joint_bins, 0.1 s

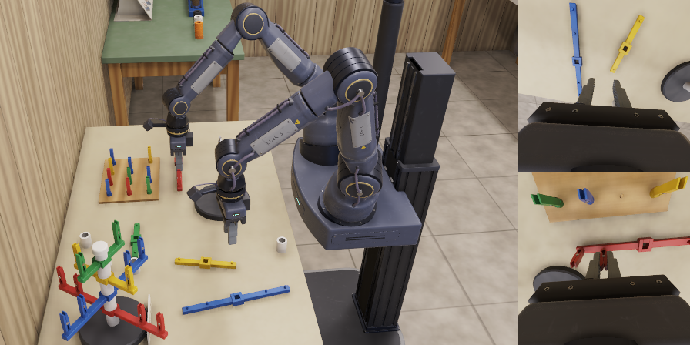R joints -16 48 -12 89 -16 46 18, 524 -142 57, 2 0 -100, 1 -100 0, 12. L joints -12 16 -23 111 -17 52 10, 398 293 151, 0 0 -100, 16 -99 0, 34. Torso joints 505. Base. Camera 480 1306 1071, -12 -80 -59, -99 12 3

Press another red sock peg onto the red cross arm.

128 130 128 128 128 126 128 0 128 128 128 128 128 128 128 79 128 128 128 128
